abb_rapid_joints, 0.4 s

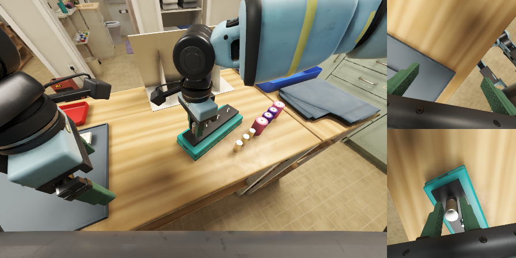R joints 148 12 -108 99 114 -76 140, 460 -6 86, -1 0 -100, 87 49 -1, 29. L joints 152 51 -90 140 -60 91 41, 307 184 147, 0 0 -100, -75 -66 0, 110. Torso joints 329. Base. Head 0 51. Camera 215 0 384, 63 0 -77, 0 -100 0
T_ROB_R: MoveAbsJ [148.4,12.4,-107.8,98.9,114.4,-75.9,139.7], vmax, fine, tool0;
T_ROB_R: g_MoveTo 28.8;
T_ROB_L: MoveAbsJ [152.2,50.8,-89.9,140.2,-59.8,90.5,41.1], vmax, fine, tool0;
T_ROB_L: g_MoveTo 110.0;
Set_torso [328.8];
Set_base [0.0,0.0,0.0];
Set_head [0.0,50.7];

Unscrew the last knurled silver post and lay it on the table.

T_ROB_R: MoveAbsJ [148.3,12.4,-107.7,98.9,114.3,-75.9,139.3], vmax, fine, tool0;
T_ROB_R: g_MoveTo 15.8;
